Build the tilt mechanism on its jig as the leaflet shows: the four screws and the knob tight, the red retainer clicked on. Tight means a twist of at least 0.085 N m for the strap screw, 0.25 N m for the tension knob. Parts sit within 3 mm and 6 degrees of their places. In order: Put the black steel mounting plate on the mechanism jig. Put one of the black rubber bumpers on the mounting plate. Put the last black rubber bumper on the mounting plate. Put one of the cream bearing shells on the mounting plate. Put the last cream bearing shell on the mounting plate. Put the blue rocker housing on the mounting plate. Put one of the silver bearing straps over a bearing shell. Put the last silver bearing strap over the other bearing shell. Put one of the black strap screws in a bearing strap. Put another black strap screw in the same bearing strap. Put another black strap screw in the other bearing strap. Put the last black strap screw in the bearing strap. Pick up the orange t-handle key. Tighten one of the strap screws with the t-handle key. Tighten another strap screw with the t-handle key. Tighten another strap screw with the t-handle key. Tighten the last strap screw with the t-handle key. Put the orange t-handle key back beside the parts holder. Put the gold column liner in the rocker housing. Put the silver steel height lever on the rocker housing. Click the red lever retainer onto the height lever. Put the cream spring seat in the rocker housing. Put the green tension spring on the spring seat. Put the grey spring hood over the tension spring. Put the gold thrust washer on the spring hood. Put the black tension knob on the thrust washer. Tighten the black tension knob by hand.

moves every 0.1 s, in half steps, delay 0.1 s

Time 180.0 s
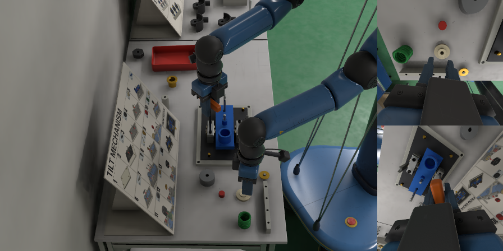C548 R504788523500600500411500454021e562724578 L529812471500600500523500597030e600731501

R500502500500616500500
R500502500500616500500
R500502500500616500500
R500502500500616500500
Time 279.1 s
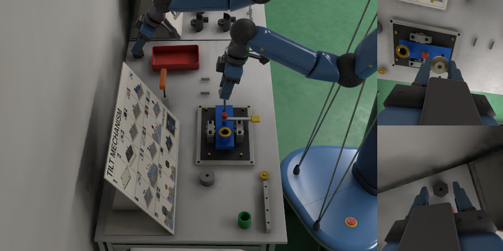C548 R441812632452587509519500598056e549750624 L515791548478598500504501600040e603758532

L500514506
L502506500
hold
L500500500
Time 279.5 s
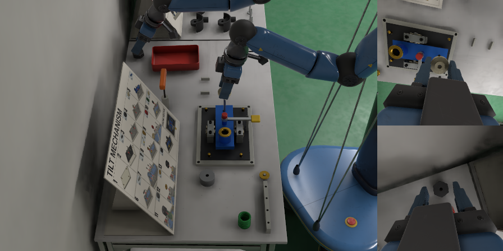C548 R441812631451587509519500598056e549750624 L515793549478598501505500600040e603758533

hold
hold
hold
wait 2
L500498498
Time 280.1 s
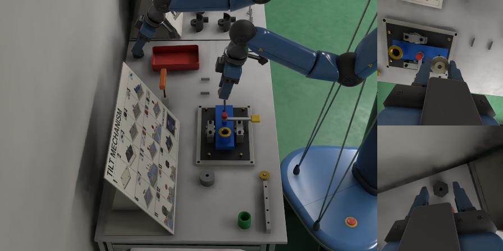C548 R441812632451587509519500598056e549750624 L515793549478598501505500600040e603758533

hold
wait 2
L502500500
L504502502
L504502502
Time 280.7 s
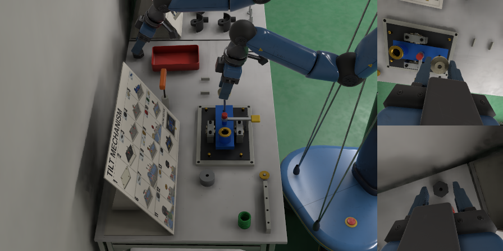C548 R441812632451587509519500598056e549750624 L515793548478598501505500600040e603758533

L504502502
L504506500
L502508500
L500512500
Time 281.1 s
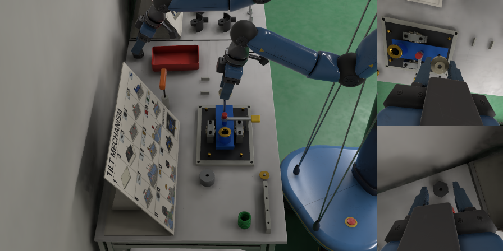C548 R441812632451587509519500598056e549750624 L516794549478598501505500600040e604759533

L500514500
L502512500
L502508500
hold
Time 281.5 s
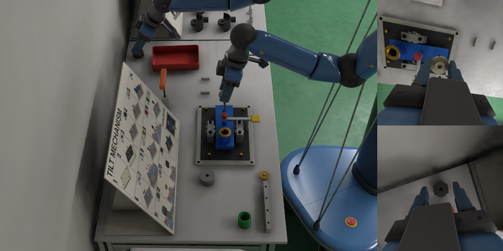C548 R441812632452587509519500598056e549750624 L516796549478598501505500600040e605759532

hold
L502500500
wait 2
L502506500
L502514500
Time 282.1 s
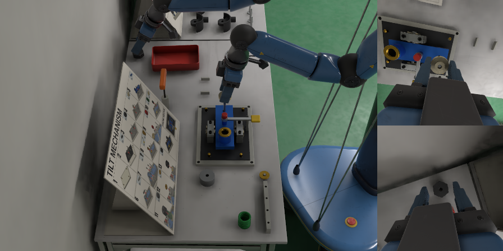C548 R441812632452587509519500598056e549750624 L516797549478597501505500600040e605759532

L502522500
L502528500
L502540500
L502548500
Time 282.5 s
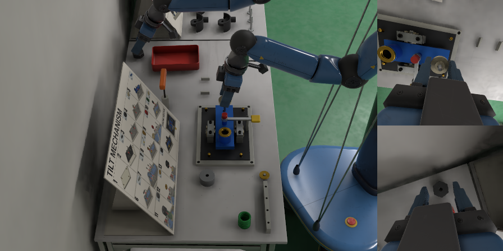C548 R441812632452587509519500598056e549750624 L516803549478598501505500600040e606760532

L500542500
L500528500
L500516500
L502510500500500500514
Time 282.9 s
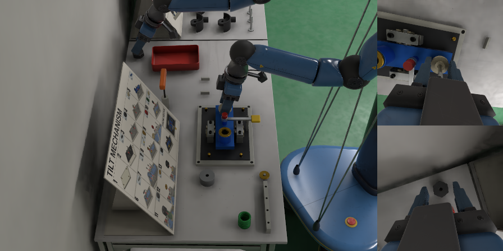C548 R441812632451587509519500598056e549750624 L516811549478598501505500600040e607761532

L502504500500500500509
hold
hold
hold
hold
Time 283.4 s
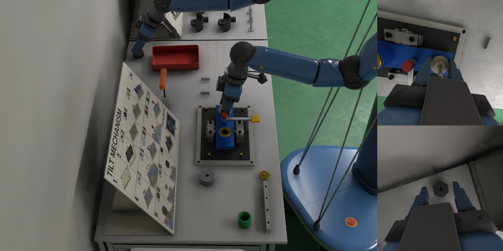C548 R441812632452587509519500598056e549750624 L516812549478598501505500600040e607761532

hold
hold
L498496500
L498482500
L500464500
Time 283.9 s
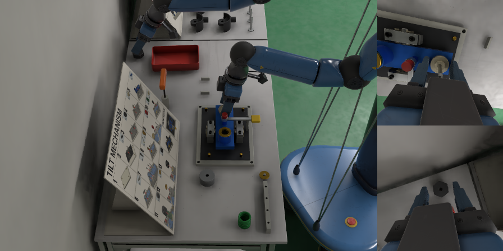C548 R441812632451587509519500598056e549750624 L516812549478598501505500600049e607761532

L502438500
L502420500
L500420496
L501430486500500500503
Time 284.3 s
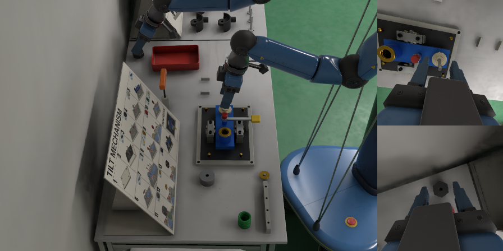C548 R441812632451587509519500598056e549750624 L516799549478598501505500600049e606760532

L502458458
L505482428
L508496400
L509500384
